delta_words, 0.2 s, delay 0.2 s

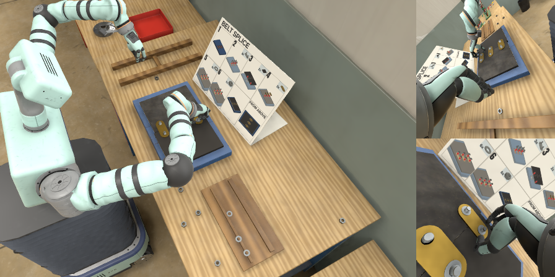R -31 993 744, 0 100 0, 82 0 57, 19, tips 13 17 91, 14 61 92, 6 36 62. L -276 884 965, -1 100 0, -78 -1 63, 0, tips 11 -40 102, 18 -37 104, 3 -41 105. Base. Camera 1887, 0 83 55, 100 0 0

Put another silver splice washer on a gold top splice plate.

R up 7 near 1 open 1t500500500i500501500m500500500 L right 0t504493497i499504498m501504498 B500500500
